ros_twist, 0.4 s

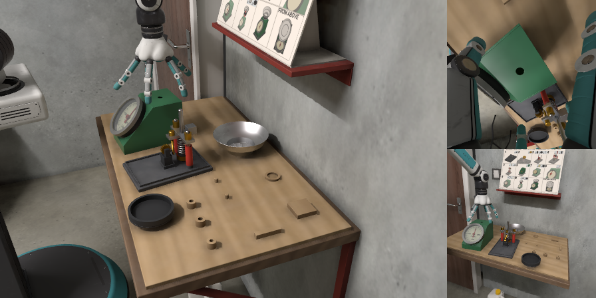R 464 -176 180, 0 0 -100, -7 -100 0, 158, tips 0 -89 147, 113 -37 129, 53 72 147, -53 72 147, -110 -35 132. Base. Camera 55 -1219 604, 45 74 -50, 85 -52 -1

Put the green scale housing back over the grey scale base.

twist: {linear: {x: 0.003, y: 0.030, z: -0.013}, angular: {x: 0.00, y: -0.01, z: 0.04}}
gripper: {position: 0.158}
thumb: {thumb_x: 0.000, thumb_y: 0.000, thumb_z: 0.000}
index: {index_x: 0.000, index_y: 0.000, index_z: 0.000}
middle: {middle_x: 0.000, middle_y: 0.000, middle_z: 0.000}
ring: {ring_x: 0.000, ring_y: 0.000, ring_z: 0.000}
little: {little_x: 0.000, little_y: 0.000, little_z: 0.000}
cmd_vel: {linear: {x: 0.000, y: 0.000}, angular: {z: 0.000}}
